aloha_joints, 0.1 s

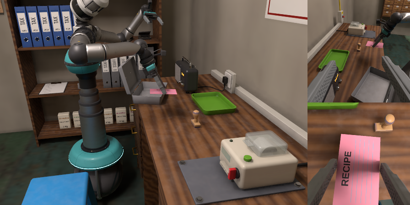R joints 98 94 -99 117 -107 68 35, 388 -414 155, 45 -10 -89, -15 -99 3, 76. L joints 61 39 -13 89 -66 89 -28, 447 115 404, 13 -95 -29, -98 -17 13, 80. Torso joints 179. Camera 149 -1579 588, 15 91 -39, 99 -17 -2
[1.064, 0.683, -0.232, 1.547, -1.151, 1.559, -0.490, 1.00, 1.715, 1.643, -1.720, 2.049, -1.874, 1.189, 0.607, 0.94, 0.179]

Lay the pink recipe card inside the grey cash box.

[1.063, 0.683, -0.231, 1.548, -1.151, 1.558, -0.490, 1.00, 1.696, 1.616, -1.704, 2.116, -1.840, 1.175, 0.541, 0.91, 0.179]
